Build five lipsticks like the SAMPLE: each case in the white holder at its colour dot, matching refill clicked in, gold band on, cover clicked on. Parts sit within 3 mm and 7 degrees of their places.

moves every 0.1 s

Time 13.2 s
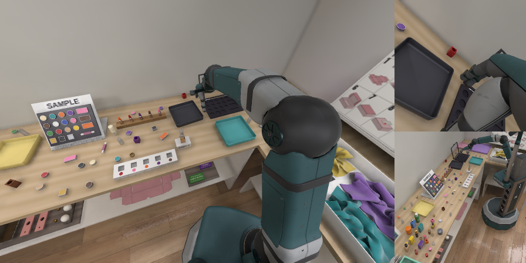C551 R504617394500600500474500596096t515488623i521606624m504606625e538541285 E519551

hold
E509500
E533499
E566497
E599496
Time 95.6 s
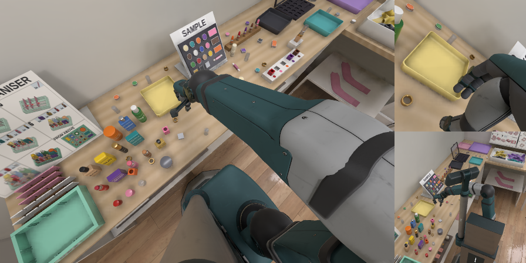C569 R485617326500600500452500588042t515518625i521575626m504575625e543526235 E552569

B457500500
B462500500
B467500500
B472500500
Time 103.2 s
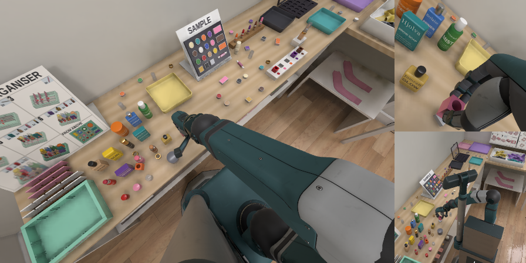C569 R484627302498600499443500582020t516527624i521561626m504562625e547525222 E552569

B552500501
B557500500
B561500500
R500499499 B564500500
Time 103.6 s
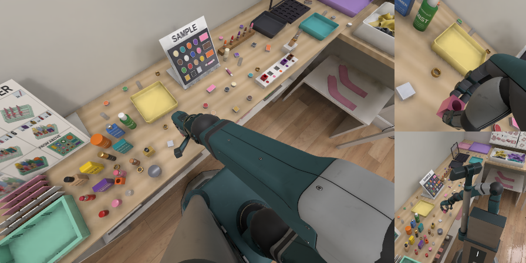C569 R484627302498600499443500582020t516527624i521561626m504562625e547525222 E552569

B568500501
B570500501
B572500501
Rt501518495 B574500500
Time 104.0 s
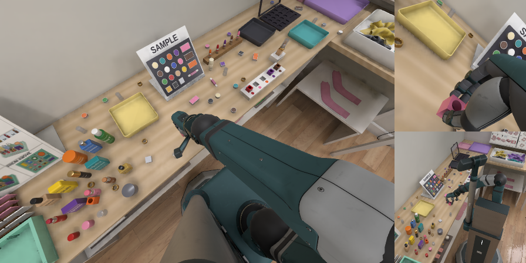C569 R484627301498600499443500582020t516527624i521561626m504562625e547525222 E552569

B576500500
R500500500 B577500500
B576500500
B575500501
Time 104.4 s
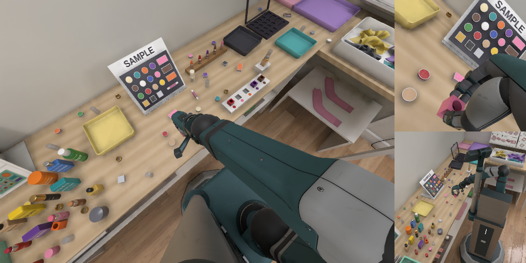C569 R483627301498600499443500582020t515527624i521561626m504562625e547525222 E552569

B575500501
B574500501
B572500500
B570500500
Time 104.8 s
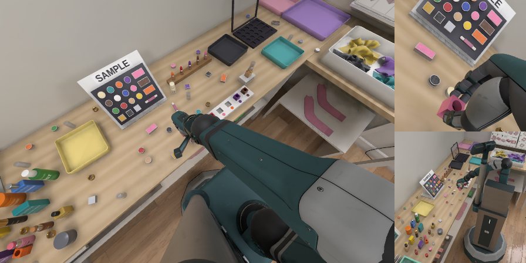C569 R483627301498600499443500582020t515527624i521561626m504562625e547525222 E552569

B566500500
B562500500
B559500501
B555500501
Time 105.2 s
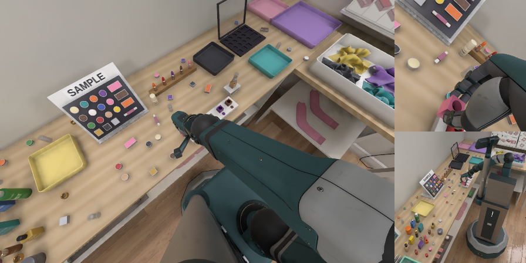C569 R483627301498600499443500582020t515527624i521561626m504562625e547525222 E552569

B550500500
B545500500
B539500500
B534500500
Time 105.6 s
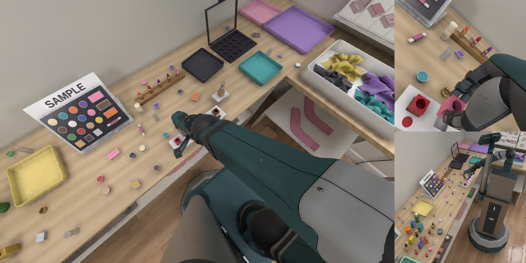C569 R483627301498600499443500582020t515527624i521561626m504562625e547525222 E552569

Rt503518495 B528500500
B522500500
B515500500
B509500500
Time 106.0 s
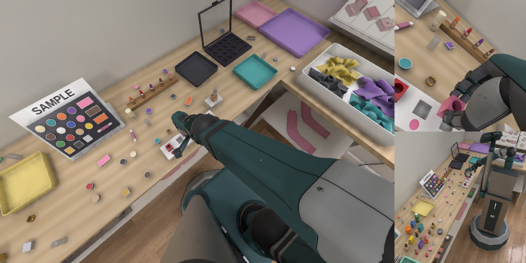C569 R483627301498600499443500582020t515527624i521561626m504562625e547525222 E552569

hold
hold
hold
hold
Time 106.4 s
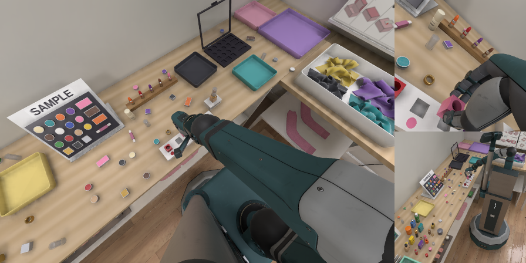C569 R484627301498600499443500582020t515527624i521561626m504562625e547525222 E552569

R498501498
R495502496500499501500
R493503495501498501500
R492503494501498501500
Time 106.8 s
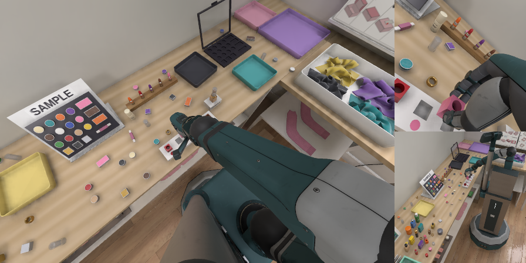C569 R482628300497600500442499581020t515527624i521561626m504562625e547525222 E552569

R491505492500498501500
R491506491500498501500
R492509492500498501500
R494511493500498501500
